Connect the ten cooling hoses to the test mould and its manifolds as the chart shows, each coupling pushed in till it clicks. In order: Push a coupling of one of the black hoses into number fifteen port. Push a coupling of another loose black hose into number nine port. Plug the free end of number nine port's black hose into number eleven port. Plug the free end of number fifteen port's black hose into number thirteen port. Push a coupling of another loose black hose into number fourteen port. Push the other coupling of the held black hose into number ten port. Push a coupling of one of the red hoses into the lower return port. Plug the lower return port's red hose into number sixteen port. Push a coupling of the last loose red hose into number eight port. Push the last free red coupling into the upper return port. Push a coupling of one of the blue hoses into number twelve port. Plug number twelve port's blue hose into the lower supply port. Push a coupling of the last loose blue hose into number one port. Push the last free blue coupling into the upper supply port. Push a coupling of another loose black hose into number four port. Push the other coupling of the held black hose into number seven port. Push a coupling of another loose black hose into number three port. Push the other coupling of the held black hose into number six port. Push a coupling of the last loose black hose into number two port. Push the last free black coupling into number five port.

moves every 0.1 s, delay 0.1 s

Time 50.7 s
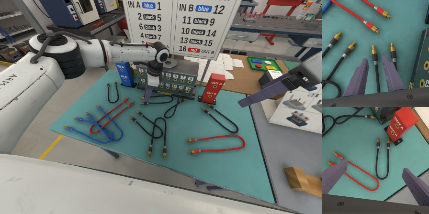C552 R584569314482594529585500552128e638530237 L484619356470595498490499600033e444537315 E510552

hold
hold
L500502500
L499505500e501500500
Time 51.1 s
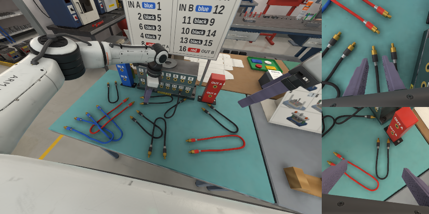C552 R584569314482594529585500552128e638530237 L484620356470596498490500600033e444537315 E510552

L497510500
L496514500500499500500
L495516499
L496514499
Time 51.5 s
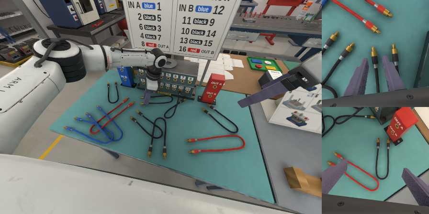C552 R584569314482594529585500552128e638530237 L482625356470595497489500599033e444540315 E510552

L497510499
L499506499
L499504500
L499503500
